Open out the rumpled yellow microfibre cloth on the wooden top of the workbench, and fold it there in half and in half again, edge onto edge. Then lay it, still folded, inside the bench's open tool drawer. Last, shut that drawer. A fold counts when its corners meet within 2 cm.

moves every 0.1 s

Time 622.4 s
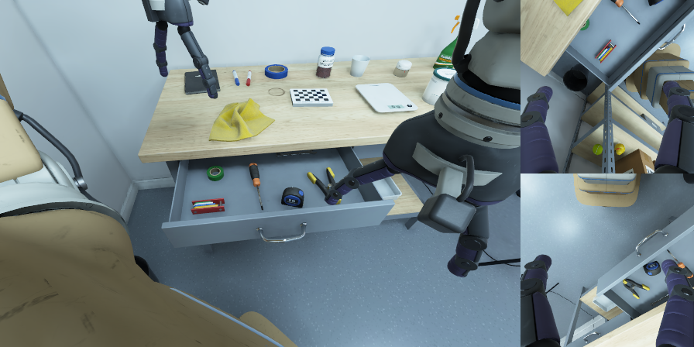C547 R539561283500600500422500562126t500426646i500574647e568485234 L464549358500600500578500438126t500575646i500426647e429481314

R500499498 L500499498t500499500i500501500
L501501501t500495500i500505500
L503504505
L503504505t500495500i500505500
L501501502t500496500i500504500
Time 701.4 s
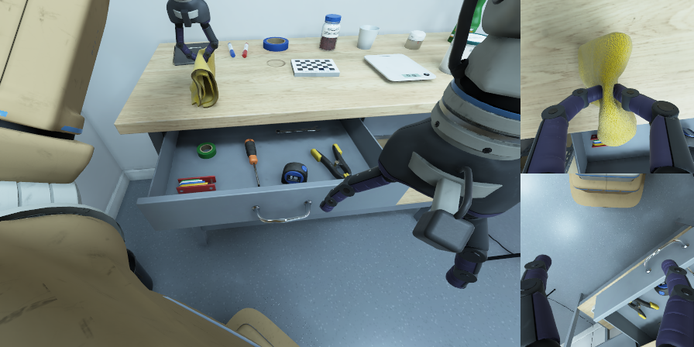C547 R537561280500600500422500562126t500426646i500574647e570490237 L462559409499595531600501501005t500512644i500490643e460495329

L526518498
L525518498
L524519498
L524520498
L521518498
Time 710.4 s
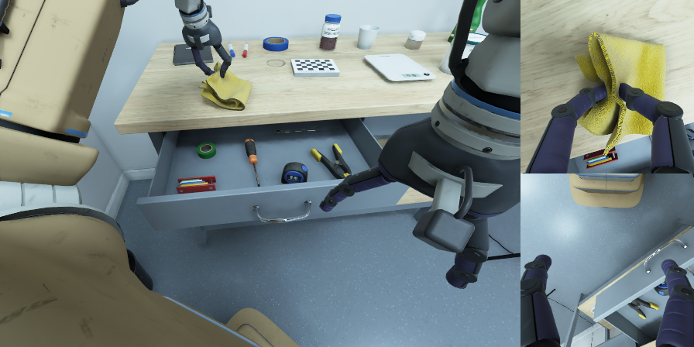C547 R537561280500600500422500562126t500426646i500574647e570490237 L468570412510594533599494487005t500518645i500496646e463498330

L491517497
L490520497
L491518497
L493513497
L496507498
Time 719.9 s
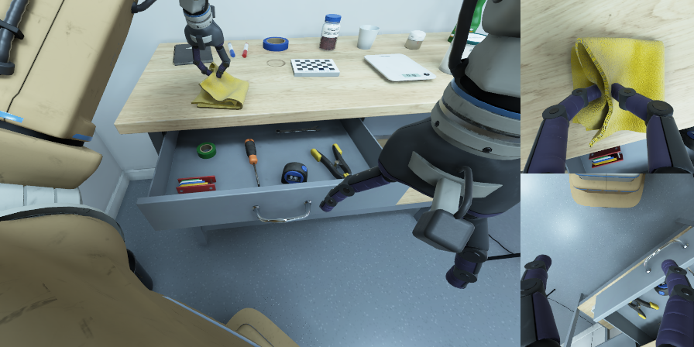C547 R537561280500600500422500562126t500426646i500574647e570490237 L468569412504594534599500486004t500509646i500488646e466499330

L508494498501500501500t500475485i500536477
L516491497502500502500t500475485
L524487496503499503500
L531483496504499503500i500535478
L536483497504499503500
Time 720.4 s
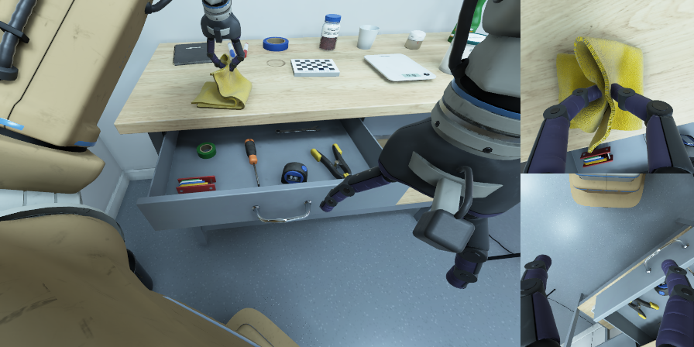C547 R537561280500600500422500562126t500426646i500574647e569490237 L480563411500592538599505488002t500508645i500489646e473498326

L538485497504499504500
L538491497505499504500
L538498497505499504500
L538505498505499504500
L535510499504499504500
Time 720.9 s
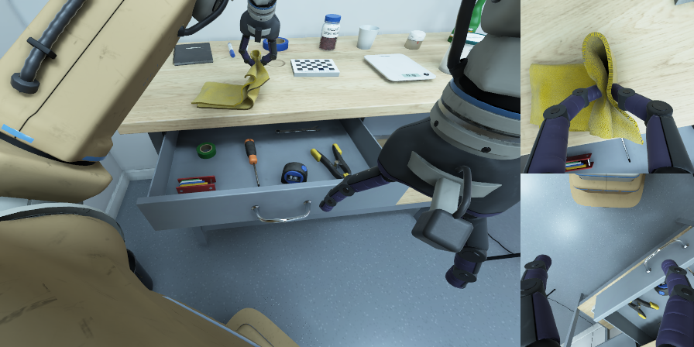C547 R536561280500600500422500562126t500426646i500574647e569490237 L500562411492589546599514490002t500508645i500489646e483502322

L531512499504499503500
L529513499504499503500
L526513499504499502500
L522513499503499501500
L519513499502500501500
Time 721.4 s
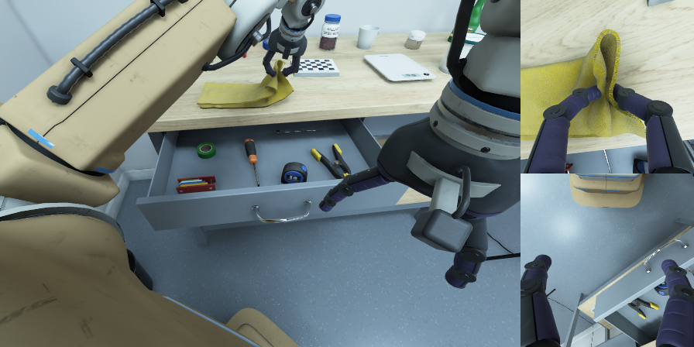C547 R536561280500600500422500562126t500426646i500574647e569490237 L513570412487586550598518493002t500508645i500489646e490513324

L516513499502500501500
L515514498502500501500
L514513498502500501500
L513512498
L510510498501500501500
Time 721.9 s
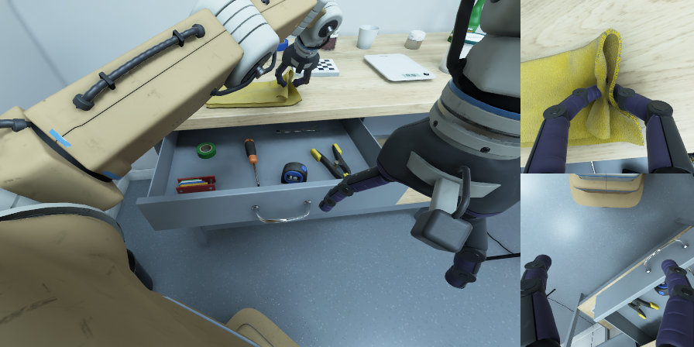C547 R536561280500600500422500562126t500426646i500574647e569490237 L522578412485584552598521494002t500508645i500489646e491524327

L505505498
hold
hold
hold
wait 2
L498498495
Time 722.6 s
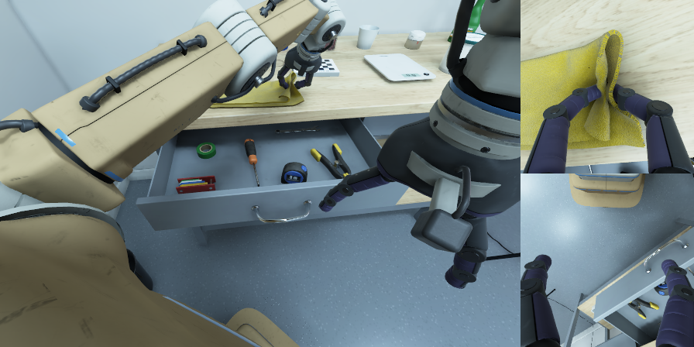C547 R536561280500600500422500562126t500426646i500574647e569490237 L524579412485584552598521494002t500508645i500489646e490527329

hold
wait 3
Lt500477486i500535478
Lt500486492i500525486
Lt500504499i500503497
Lt500517501i500487501
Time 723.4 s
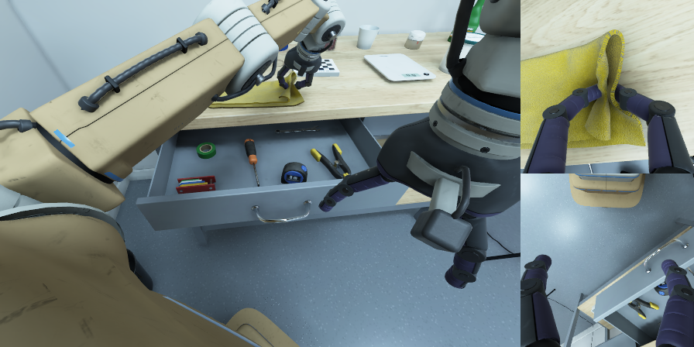C547 R536561280500600500422500562126t500426646i500574647e569490237 L523579412485584552598521494006t500512645i500488645e491526328

Lt500518501i500484501
Lt500516501i500484501
Lt500505500i500493500
Li500498500
L499496497t500498500
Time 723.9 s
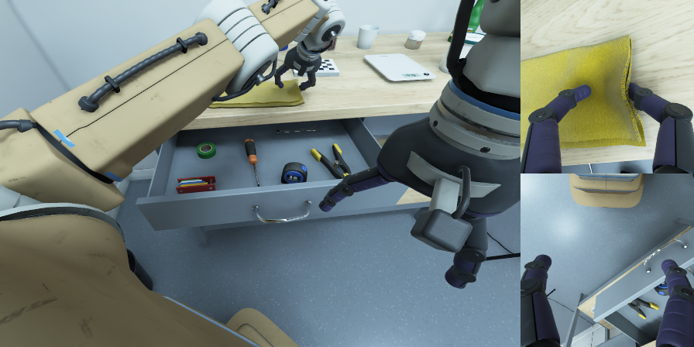C547 R536561280500600500422500562126t500426646i500574647e569490237 L523579412485584552598521494038t500528646i500473646e491526328

L500486497499500497500i500501500
L500475496499501495500e491492505
L490470491499502495500
L479472483498501495500
L468473475496500494500
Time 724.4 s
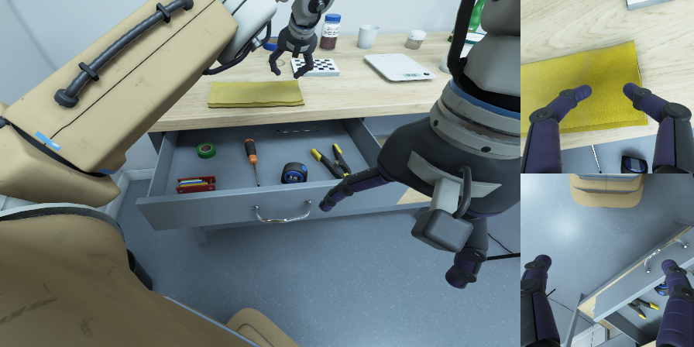C547 R536560280500600499422500562126t500426646i500574647e569490237 L518567408493586550599512492036t500527646i500474646e490514325

L461474472496501494500
L459474471497500494500
L460475472497500494500
L465478476497500495500e494477483
L472482481497500497500e491481489
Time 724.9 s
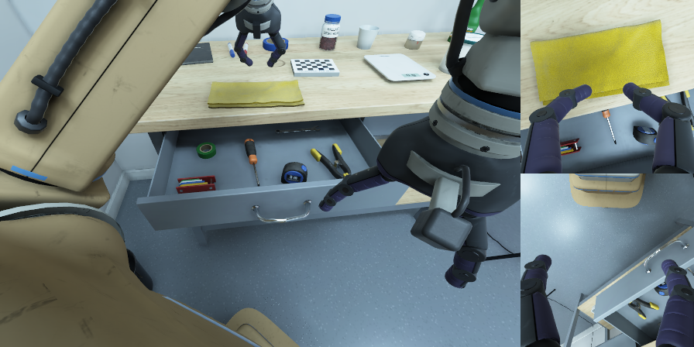C547 R536561280500600499422500562126t500426646i500574647e569490237 L499554395504588547600500491036t500527646i500474646e493497308

L483489487
L494496494499500500500
L499499498
hold
hold
hold
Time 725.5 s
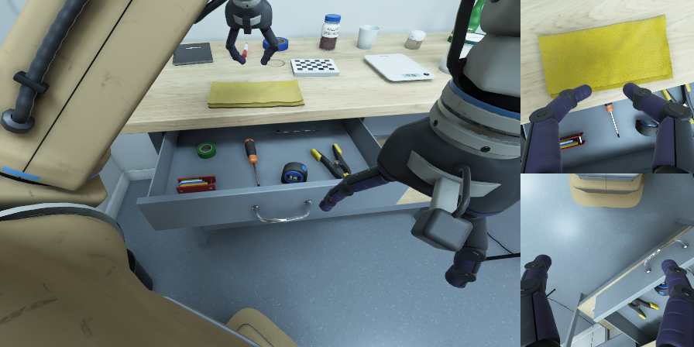C547 R536561280500600500422500562126t500426646i500574647e569490237 L496553394504589545600500491036t500527646i500474646e492494306

hold
L501498500
hold
hold
hold
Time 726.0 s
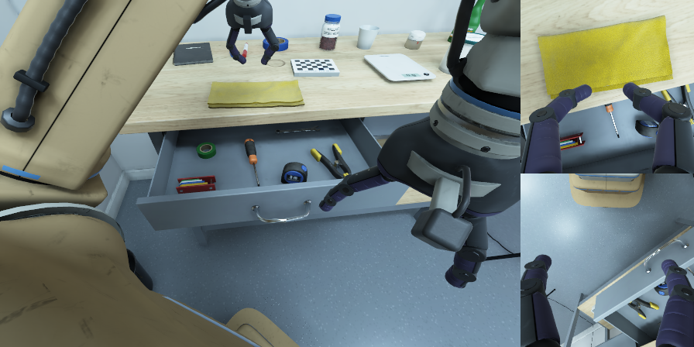C547 R536561280500600500422500562126t500426646i500574647e569490237 L496553394504589545600500491036t500527646i500474646e491494306

L500507506499498500500t500498500i500503500
L499517514497496500500t500495499i500508498
L499527521496494500500t500500501i500500501
L499531524496493500500t500501501i500498501
L499534521497494500500i500496501
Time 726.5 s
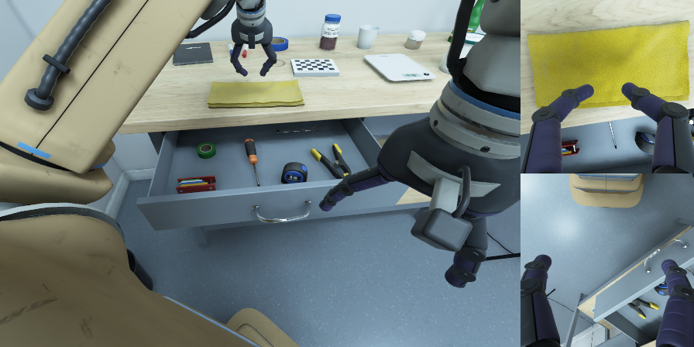C547 R536561280500600500422500562126t500426646i500574647e569490237 L496566404500592539600500500033t500525646i500476647e487501318

L499534516498495500500t500501500
L500531509499497500500
L500528503
L500520499
L500512498
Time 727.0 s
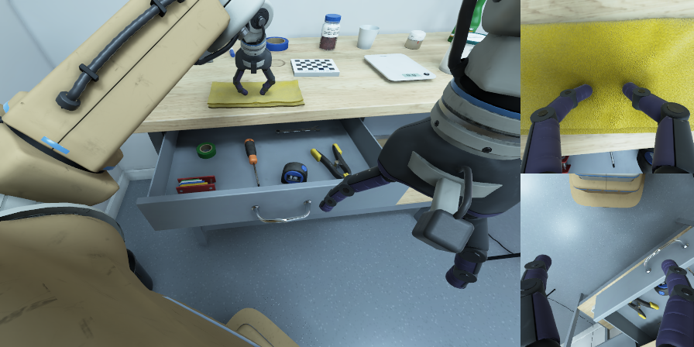C547 R536561280500600500422500562126t500426646i500574647e569490237 L496581408498593537600500504035t500526646i500475647e487511325

L500504499
L499501498500499500500
hold
hold
Lt500495500i500505500
hold
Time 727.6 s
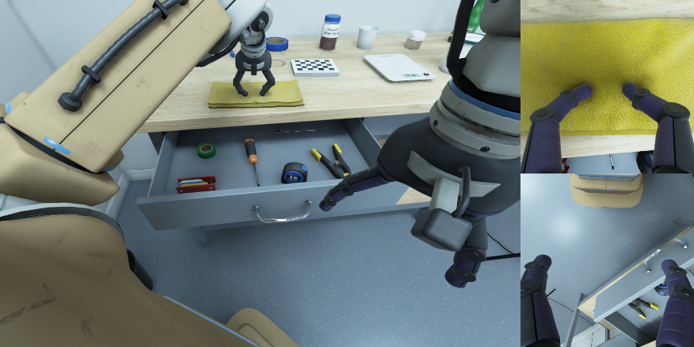C547 R536561280500600500422500562126t500426646i500574647e569490237 L496582408498593538600500504034t500525646i500475646e487511326

Lt500495500
Lt500494500i500505500
Li500505500
Lt500494500
Lt500494500i500505500
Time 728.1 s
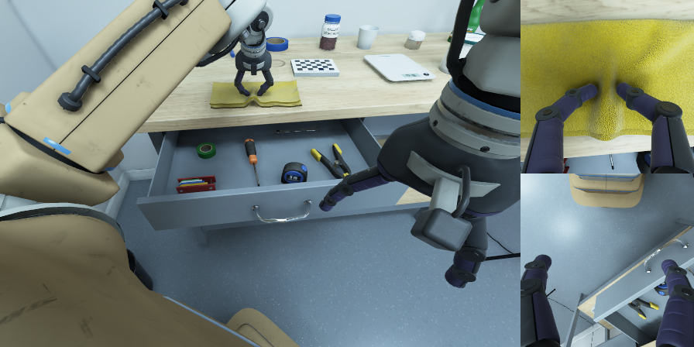C547 R536561280500600500422500562126t500426646i500574647e569490237 L496582408498593538600500505021t500518646i500481646e487511326

Lt500494500i500505500
Lt500494500i500505500
Lt500494500i500505500
Lt500494499i500505500
L500500498t500493499i500506500
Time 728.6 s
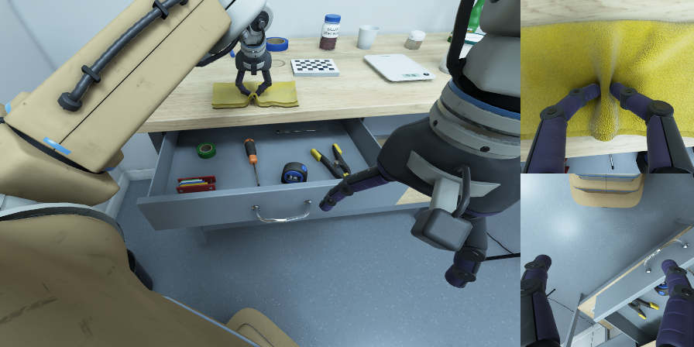C547 R536561280500600500422500562126t500426646i500574647e569490237 L496581408498593538600500505010t500511647i500484647e487511326

Lt500498499i500502499
Lt500488495i500517493
L499501498t500479489i500531484
Lt500472484i500540476
Lt500475485
Li500537477
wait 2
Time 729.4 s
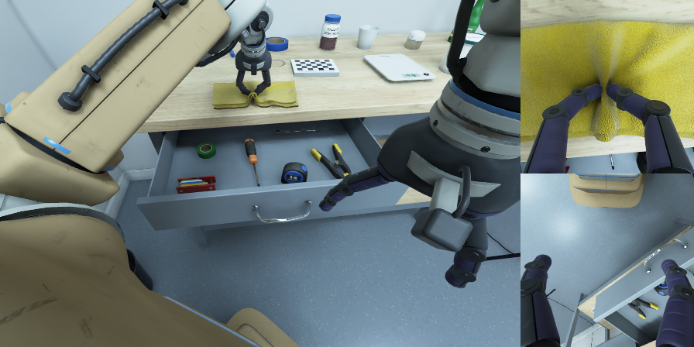C547 R536561280500600500422500562126t500426646i500574647e569490237 L496582408498593538600500505002t500507645i500488646e487511326

L500485498
L499471498
L499461497
L499456497
L499453497
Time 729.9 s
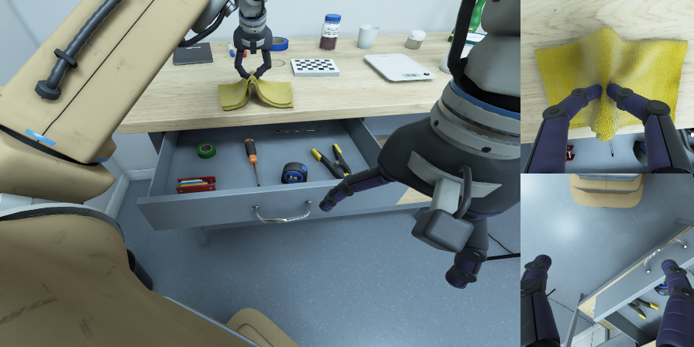C547 R536560280500600500422500562126t500426646i500574647e569490237 L495567408498593538600500505002t500507645i500488646e481505326

L497454498
L490457497
L482463496
L475474495
L468484495
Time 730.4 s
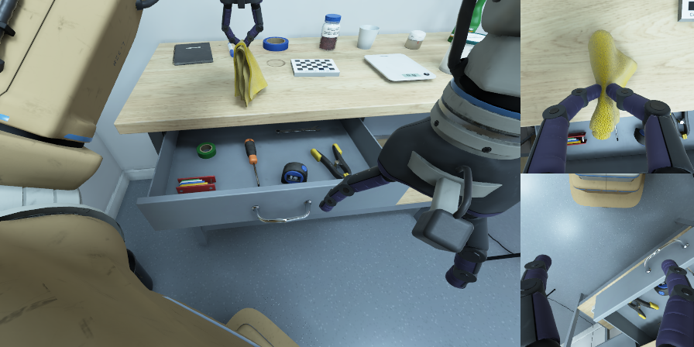C547 R536561280500600500422500562126t500426646i500574647e569490237 L488546408498593538600500504002t500507645i500488646e468497328

L465491494
L464493494
L464494494
L465494495
L464493495
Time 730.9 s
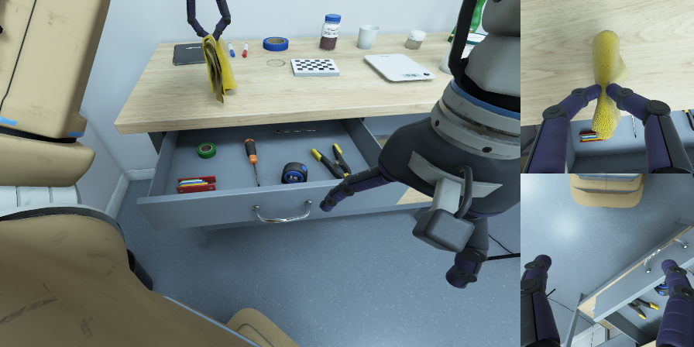C547 R536561280500600500422500562126t500426646i500574647e569490237 L471543406499593538600500504002t500507645i500488646e464492325

L466493495
L472494495e489495499
L480496495e491495498
L490497496e495498499
hold
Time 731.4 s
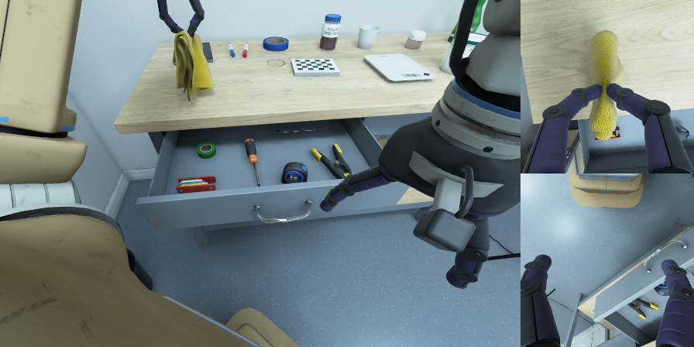C547 R537560280500600500422500562126t500426646i500574647e570490237 L456541405499593537600500504002t500507645i500488646e459489323

L500498498
hold
L500499498
hold
hold
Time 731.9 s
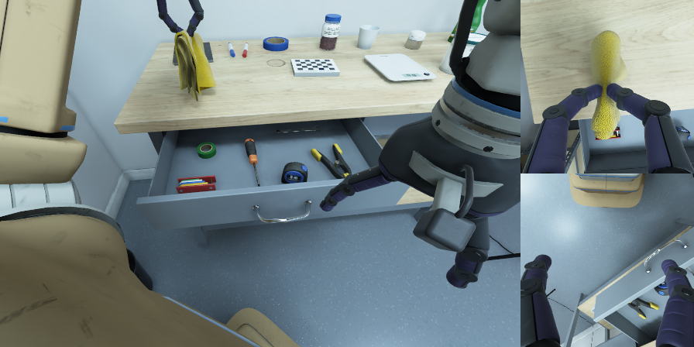C547 R537560280500600500422500562126t500426646i500574647e570490237 L456541405498593537600500505002t500507645i500488646e459489323

hold
hold
hold
hold
hold
